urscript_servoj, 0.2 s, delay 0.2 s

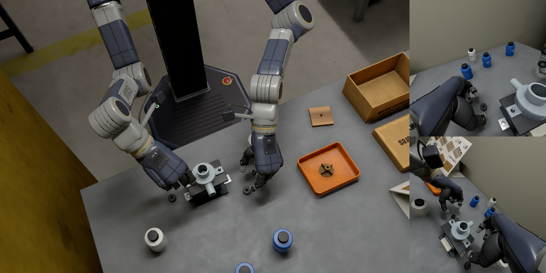R joints 2 62 10 65 20 -97 -26, 648 -177 140, -5 15 -99, 89 46 3, 29, tips 15 16 125, 15 77 126, 6 43 73, -10 40 62, -22 39 56. L joints 7 65 -53 57 40 -60 49, 688 -23 66, 2 -42 -91, -100 -4 0, 25, tips 15 -19 124, 15 -75 125, 6 -43 74, -10 -40 66, -21 -39 59. Torso joints 530. Base. Camera 1059 -171 1027, -48 8 -87, 34 93 -10
servoj([0.0390, 1.0754, 0.1719, 1.1345, 0.3447, -1.7002, -0.4572]) # right
rq_move(177) # right
set_thumb([0.015, 0.016, 0.125]) # right
set_index([0.015, 0.077, 0.126]) # right
set_middle([0.006, 0.043, 0.073]) # right
set_ring([-0.010, 0.040, 0.062]) # right
set_little([-0.022, 0.039, 0.056]) # right
servoj([0.1196, 1.1288, -0.9278, 0.9922, 0.6965, -1.0403, 0.8504]) # left
rq_move(188) # left
set_thumb([0.015, -0.019, 0.124]) # left
set_index([0.015, -0.075, 0.125]) # left
set_middle([0.006, -0.043, 0.074]) # left
set_ring([-0.010, -0.040, 0.066]) # left
set_little([-0.021, -0.039, 0.059]) # left
set_torso([0.530])
set_base([0.000, 0.000, 0.0000])

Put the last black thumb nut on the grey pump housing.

servoj([0.0652, 0.9312, 0.2634, 1.1783, 0.3363, -1.5966, -0.3196]) # right
set_thumb([0.015, 0.015, 0.125]) # right
set_ring([-0.010, 0.041, 0.066]) # right
set_little([-0.021, 0.039, 0.059]) # right
servoj([0.0949, 1.1119, -0.9275, 0.9377, 0.6861, -0.9879, 0.8387]) # left
set_thumb([0.016, -0.020, 0.124]) # left
set_index([0.016, -0.075, 0.125]) # left
set_base([0.000, 0.000, 0.0002])
